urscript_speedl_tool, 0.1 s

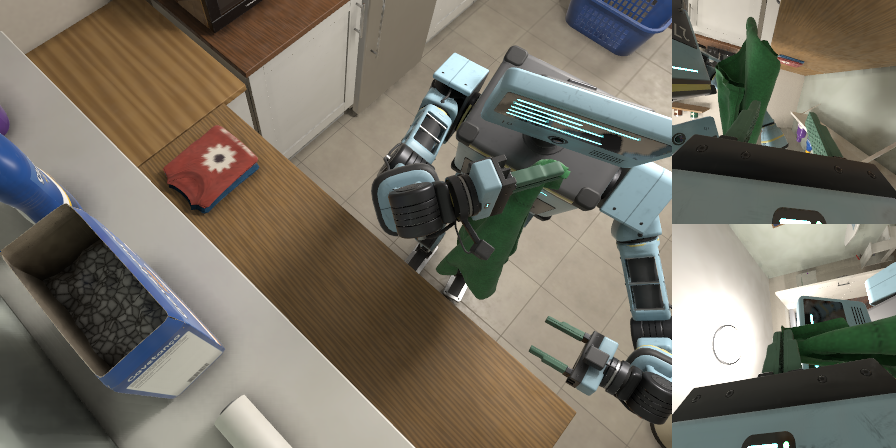R 330 586 334, 96 -17 23, 17 99 3, 3. L 448 955 154, -77 26 58, -60 1 -80, 64. Base. Camera 2134, 2 92 39, 100 -2 0

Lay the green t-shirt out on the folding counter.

speedl(in_tool([0.000, 0.000, 0.000, 0.00, 0.00, 0.00]), a=5) # right
rq_move(255) # right
speedl(in_tool([0.000, 0.000, 0.000, 0.00, 0.00, 0.00]), a=5) # left
rq_move(116) # left
set_base([0.000, 0.000, 0.00])
